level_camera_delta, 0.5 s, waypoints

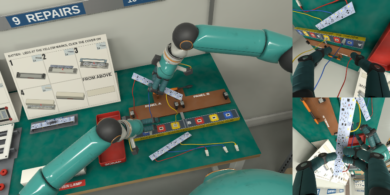R -45 651 601, -45 89 11, -8 8 -99, 12, tips 0 -18 130, 12 11 129, -12 10 131. L -93 795 528, 32 78 53, -93 38 1, 59, tips 0 32 145, 12 -31 146, -12 -58 147. Base. Camera 910, -8 76 64, 99 10 0

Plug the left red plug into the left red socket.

R500500500500500500489t500503498i500500500m500495498 L500500500500500500501t500499500i500500500m500500500 B500500500
